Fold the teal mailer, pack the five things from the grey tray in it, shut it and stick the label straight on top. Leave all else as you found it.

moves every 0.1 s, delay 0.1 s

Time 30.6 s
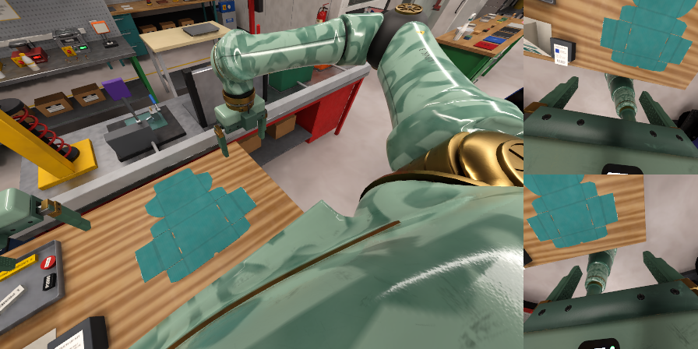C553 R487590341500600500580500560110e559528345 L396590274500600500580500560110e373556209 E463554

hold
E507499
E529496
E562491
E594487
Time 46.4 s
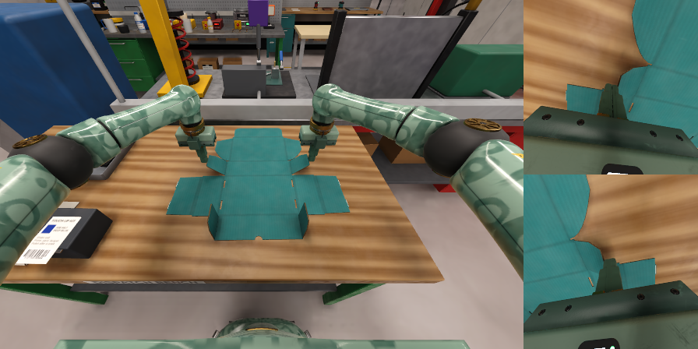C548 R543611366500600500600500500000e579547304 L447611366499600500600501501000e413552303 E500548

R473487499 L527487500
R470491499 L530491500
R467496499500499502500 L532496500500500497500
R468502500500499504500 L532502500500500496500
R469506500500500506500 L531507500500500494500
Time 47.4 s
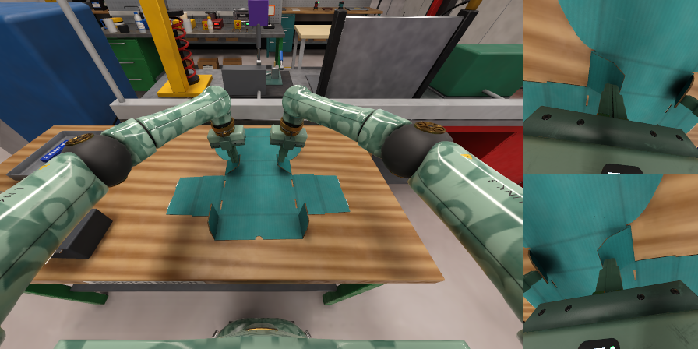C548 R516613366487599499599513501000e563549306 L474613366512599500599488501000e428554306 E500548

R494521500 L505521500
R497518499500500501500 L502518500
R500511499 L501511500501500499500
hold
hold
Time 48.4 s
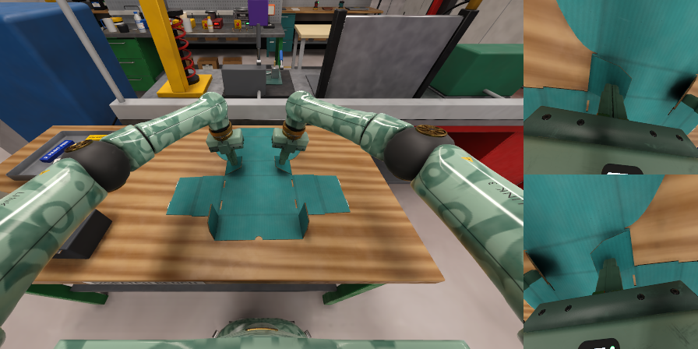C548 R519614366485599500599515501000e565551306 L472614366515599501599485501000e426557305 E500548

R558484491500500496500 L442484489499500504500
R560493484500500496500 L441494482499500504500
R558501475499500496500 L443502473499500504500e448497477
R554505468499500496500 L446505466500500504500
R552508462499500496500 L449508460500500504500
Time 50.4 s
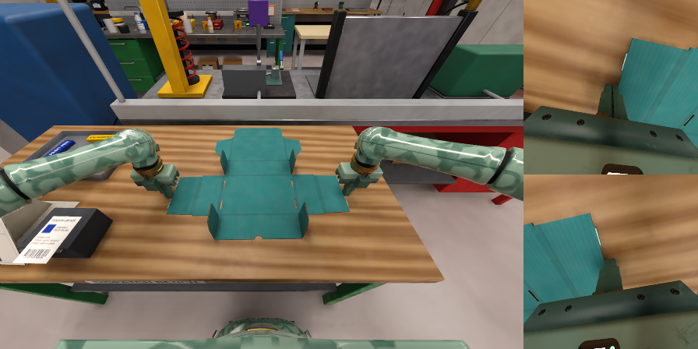C548 R571625337500600500600500501000e614550283 L420625336499600500600501501001e379557279 E500548

R497486500 L503486500
R495481499 L504481499
R492479499 L508479499500500500500
R489478500 L511478500
R485479500 L515479500
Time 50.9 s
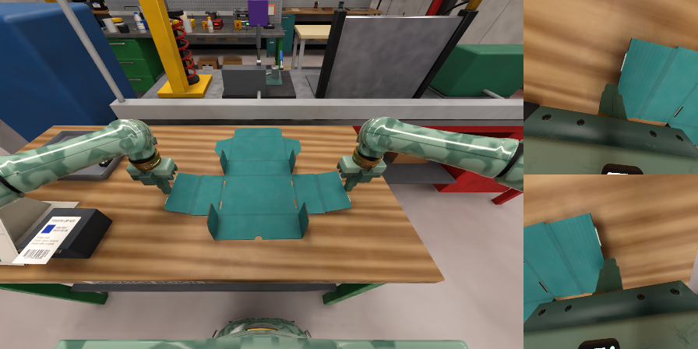C548 R569617337501600500600499501000e615547283 L422617336499600500600501501000e379554279 E500548

R482480499 L517481500
R480485499 L520485500
R479490499 L522489500
R476495499 L525495500
R474499499 L526500500
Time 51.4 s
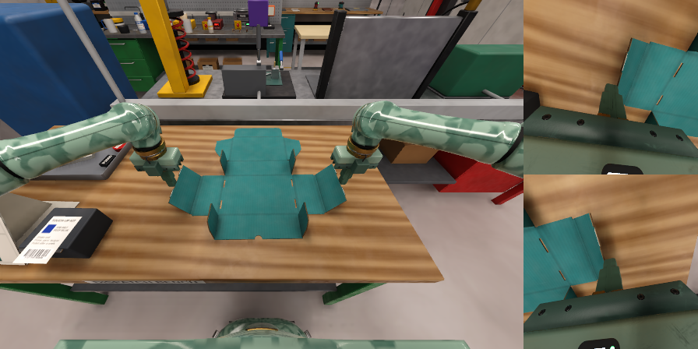C548 R561609337501600500600499501000e612542286 L430608337499600500600501501000e381550283 E500548

R475501500 L525502500
R477500500 L523500500
R478502499 L522502499
R479504499 L520504500
R480508499 L519507500
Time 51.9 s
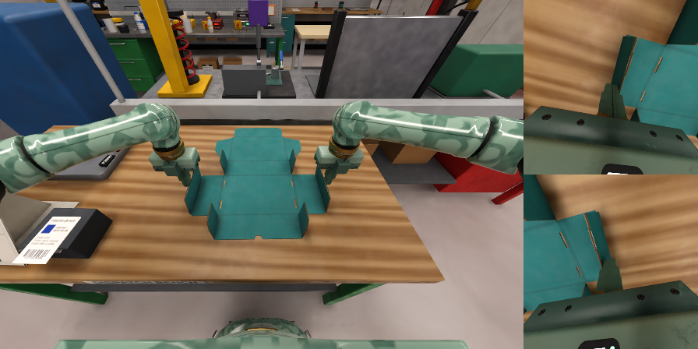C548 R550609337500600500600500501000e605542291 L441609336500600500600500501000e387551288 E500548

R482510499 L518510500
R484513499 L517514500
R486515500 L515515500
R490512500 L510512500
L505505499
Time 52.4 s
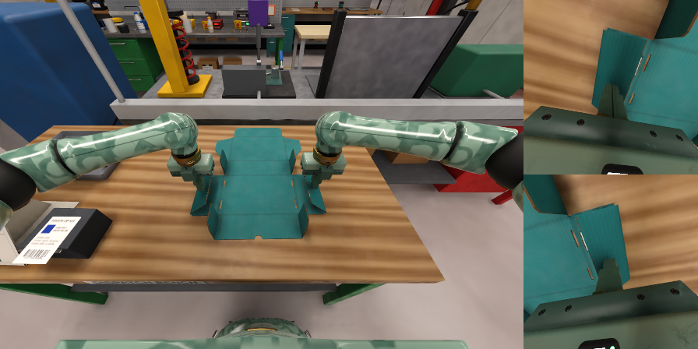C548 R541615337500600500600500501000e599545295 L450615337500600500600500501000e393554292 E500548

R502489499 L498489499
R508474499 L492474499
R517467500 L483467499
R524470500500500500540 L476470499500500500540
R525481500500500500540 L475481499500500500540
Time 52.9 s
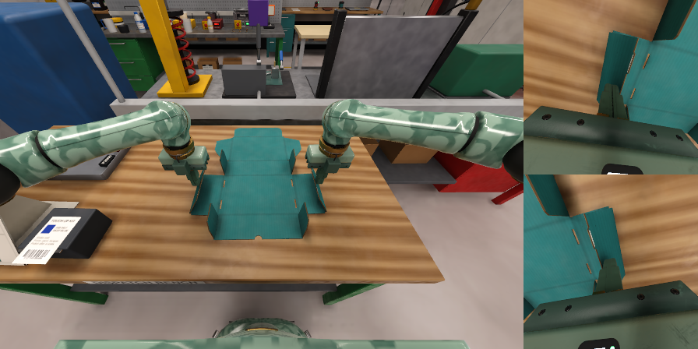C548 R545606337500600500600500501000e601541294 L446606336500600500600500501000e391550291 E500548

R523493500500500500540 L477493500500500500540
R516506500499500500540 L484506500499500500540
R509514500499500500530 L491514500499500500540
R502518500 L498518500500500500516
R497518500500500500465 L503518500500500500470
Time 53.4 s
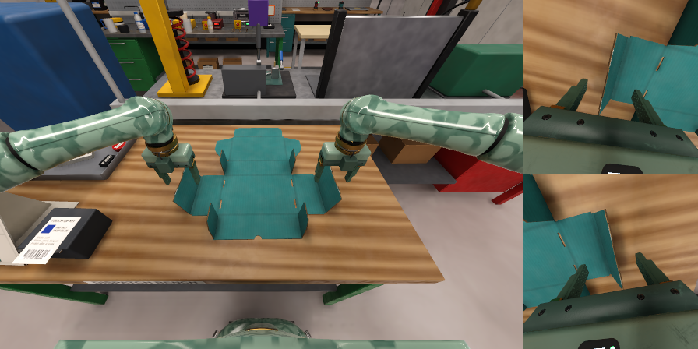C548 R553607337500600500600500501085e607541290 L438607336500600500600500501085e386549287 E500548

R493512499501500499500 L506511499500500501500
R492504499501500498460 L508505499500500502460
R492500499500500497466 L508501499501500503466
R492500499 L508500500
R495500500500500499500 L505500500500500501500
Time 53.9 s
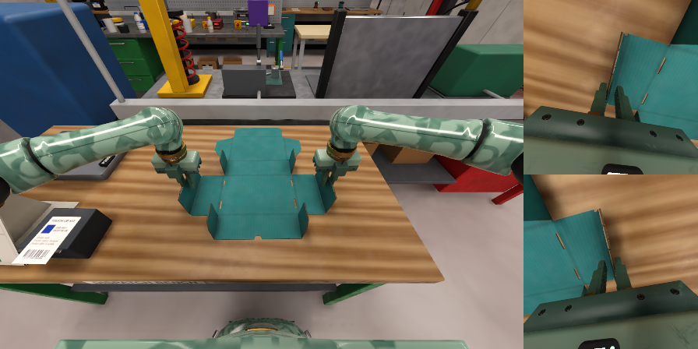C548 R550611337503600500600497501016e605543292 L441611336497600500600503501016e388551289 E500548

hold
hold
R500500499500500500484 L500499499500500500484
hold
R500498499 L500499500
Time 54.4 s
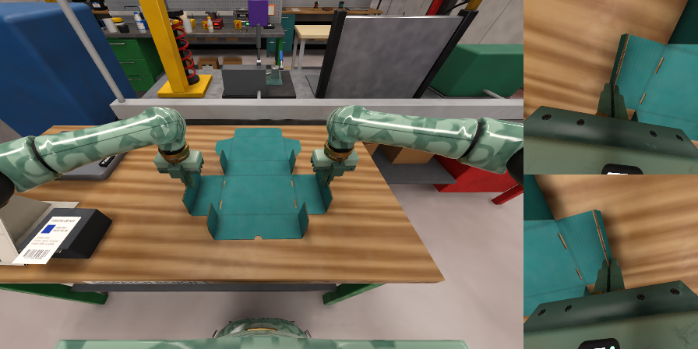C548 R549611337503600500600497501002e603543293 L442611336497600500600503501002e389551290 E500548

R499491499500500498500 L501492500500500502500
R496483500500500495500 L504483500500500505500
R491476500500500493500 L509475499500500506500
R486473499500500494500 L514472499500500506500
R479472498500500495500 L520472500500500506500
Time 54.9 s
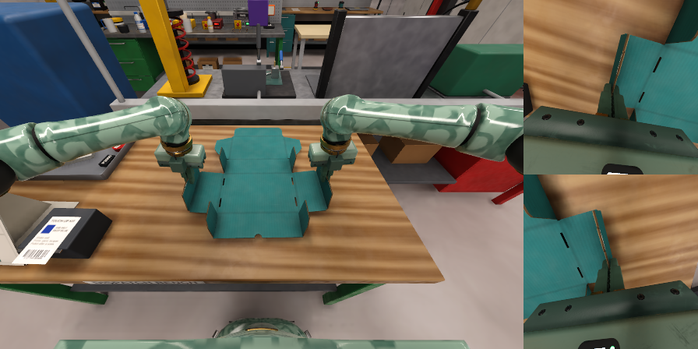C548 R547604337511599500599489501002e600538295 L444604336489599500599511501002e392547292 E500548

R475475498500500495500 L525475500500500505500
R473479499500500494500 L528479499500500506500
R472483499500500494500 L528483499500500506500
R474488499500500496500 L526488500500500504500
R477491499 L523492500500500502500
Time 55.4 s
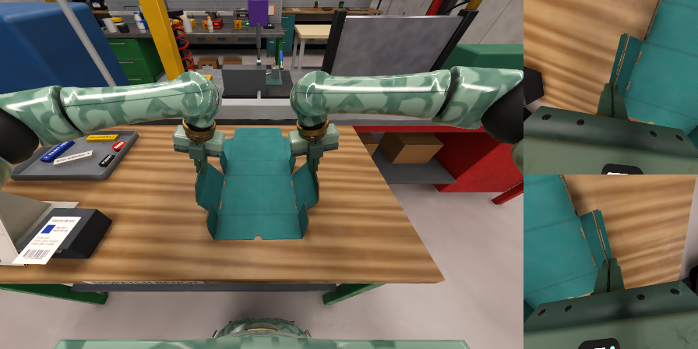C548 R535593337523597500597477501002e586528301 L457593336477597500597523501002e405535301 E500548

R486496499500500500500 L514496499
R494499499
R498500499 L502500499
hold
hold
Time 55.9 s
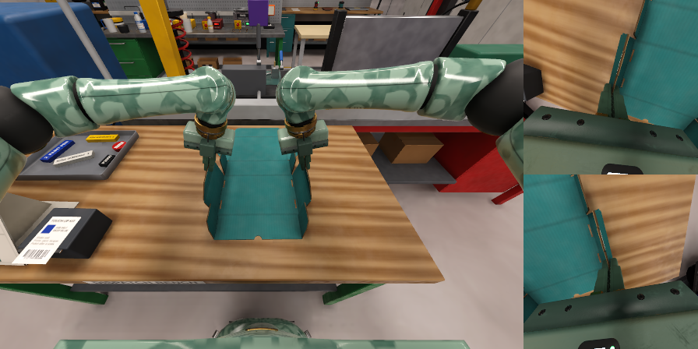C548 R530592337525597500597475501002e579525303 L461592337475597500597525501002e411532303 E500548

R499498499500500501518 L501498499500500499518
R499494499 L501494499
R500483500 L501483500
R501475498 L502475500e501488499
R501478490 L509480500e509490502
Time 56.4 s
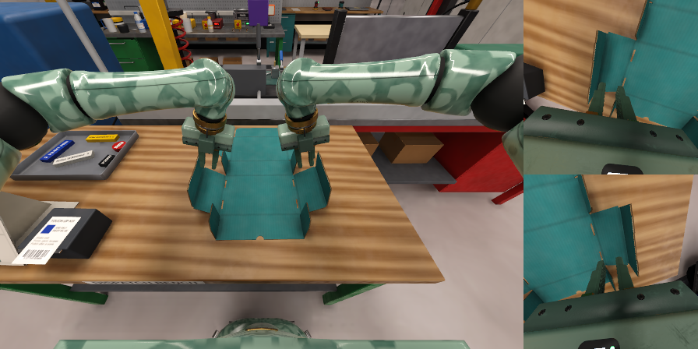C548 R530587337524597500597476501020e579523302 L462587337476597500597524501020e411530303 E500548

R500487481500498500500 L518493500500502499500
R501497474499490501500 L526505501500513497500
R501503470497481502497 L531512502500525494504
R500506467496473503507 L533515503500531492500
R499507466495468504495 L534516503500532492516
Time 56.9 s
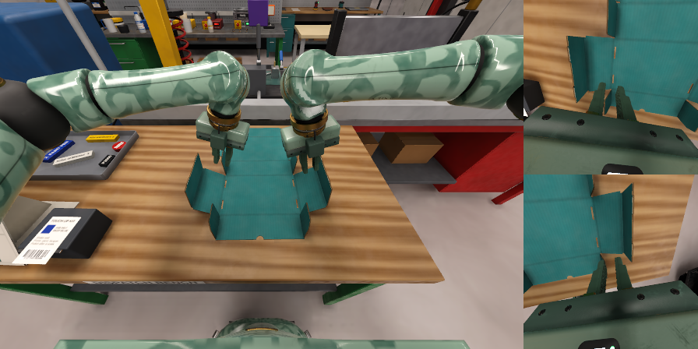C548 R530584325522598503596478519017e585519300 L473587337482598504596519479024e417532305 E500548

R499508466495465504500 L534517502501533492500
R500508467495465504496 L534517502501533491512e512538501
R500508467495466504500 L531518502501533491500e511541498
R499510467495466504495e515524496 L529521501501533492512
R499513469495466504500e514527496 L526524501501533492500
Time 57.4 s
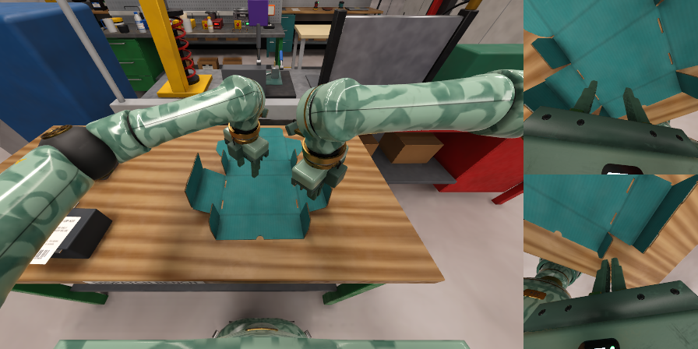C548 R530587310513599506572487568005e594527297 L489595339499600509573507433048e423550306 E500548

R499518471495465504500e511531496 L523528500501533491510
R499523475496466504500e511534495 L517531500501533491500
R499525479496467504500e508536494 L512533499501532492500
R499523485496472503500e506532494 L510533499501529492500
R500518490497479502500e504526494 L509532499501524493500
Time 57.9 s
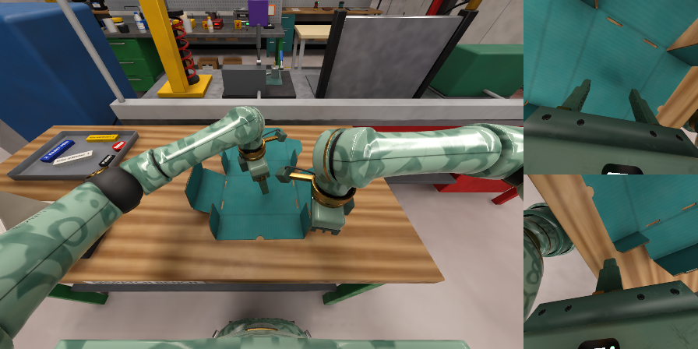C548 R529598295502600502514498599000e600543295 L500612338519598504519500402070e428569301 E500548

R500511494499488501500e503515496 L506528499501514496500
L504522499501505499500
L502516500
L501512499
L500508499
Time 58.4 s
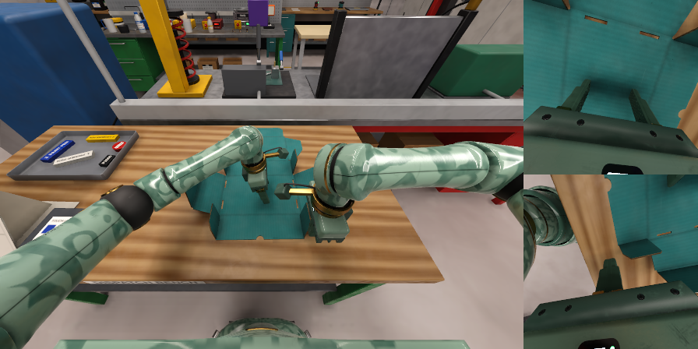C548 R529602293500600500499500600000e601550293 L502624338524597500501500400070e431578297 E500548

L500507499
hold
R500500501
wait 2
R501510501
R501520502
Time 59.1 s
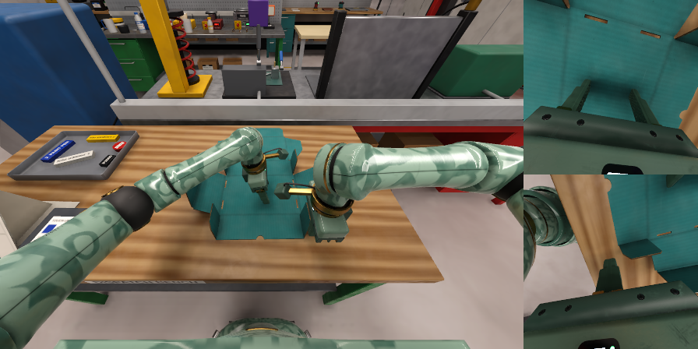C548 R529602293500600500499500600000e601551294 L502624339524597500501500400069e431579297 E500548

R502528502499500500500 L500508500
R502529502
R501525502
R501518504
R500506507
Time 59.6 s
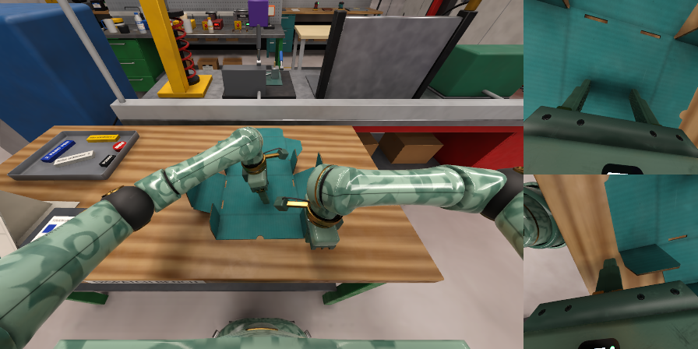C548 R529616294500600499499501600000e602560291 L502624339524597500501500400069e431579297 E500548

R500496510
R500487512
R500482513
R500481516
R500482518
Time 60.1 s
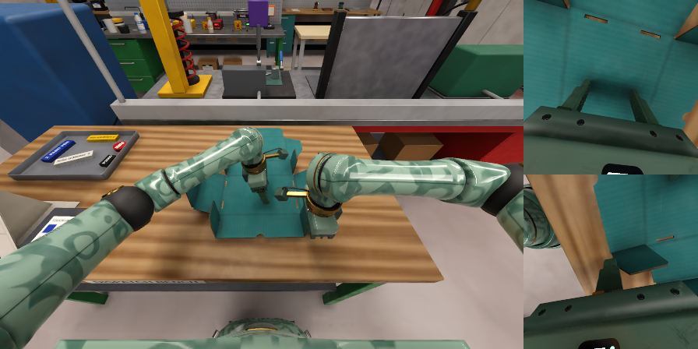C548 R529612300500600499499501600000e602558292 L502624339524597500501500400069e431579297 E500548

R500484521
R500486523
R500489525e496496504
R500492526e496500503 L500508499
R500495527
